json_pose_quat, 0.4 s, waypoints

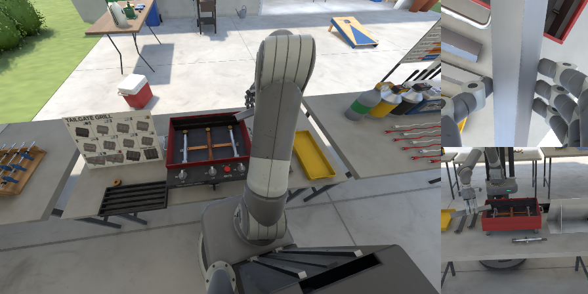R 599 -235 208, 1 2 -100, 97 24 2, 51, tips 0 -39 176, 30 36 178, 0 36 178, -30 36 178. Base. Head -15 55. Camera 10 138 774, 55 -15 -82, -26 -97 0
{"arm": {"position": [0.599, -0.235, 0.208], "rotation": [0.000, 0.618, 0.786, 0.010], "gripper": 0.051, "thumb": [0.000, -0.039, 0.176], "index": [0.030, 0.036, 0.178], "middle": [0.000, 0.036, 0.178], "ring": [-0.030, 0.036, 0.178]}, "base": [0.000, 0.000, 0.000], "head": [-0.262, 0.960]}

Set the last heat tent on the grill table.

{"arm": {"position": [0.629, -0.387, 0.157], "rotation": [0.003, 0.735, 0.678, 0.004], "gripper": 0.037, "thumb": [0.000, -0.024, 0.173], "index": [0.030, 0.029, 0.177], "middle": [0.000, 0.028, 0.177], "ring": [-0.030, 0.029, 0.177]}, "head": [-0.265, 0.959]}
